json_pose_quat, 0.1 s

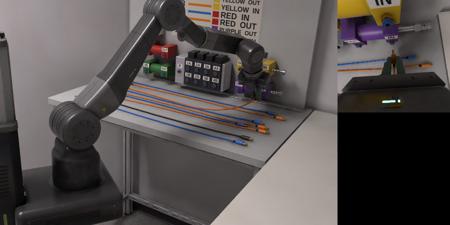R 795 131 64, 41 27 -87, 55 -84 0, 12. Base. Camera -150 -1106 565, 39 85 -36, 91 -41 4
{"arm": {"position": [0.795, 0.131, 0.064], "rotation": [0.074, -0.927, -0.275, -0.245], "gripper": 0.012}, "base": [0.000, 0.000, 0.000]}

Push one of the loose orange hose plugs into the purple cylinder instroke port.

{"arm": {"position": [0.797, 0.132, 0.064], "rotation": [0.074, -0.926, -0.277, -0.245], "gripper": 0.000}}
